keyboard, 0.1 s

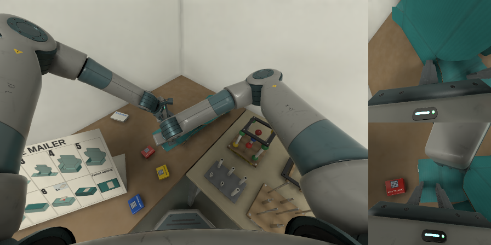R -95 609 387, -20 90 38, 88 0 47, 41. L -51 585 523, 43 83 35, 22 28 -93, 0. Base. Head -2 50. Camera 627, 0 76 64, 100 0 0

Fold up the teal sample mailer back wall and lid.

-
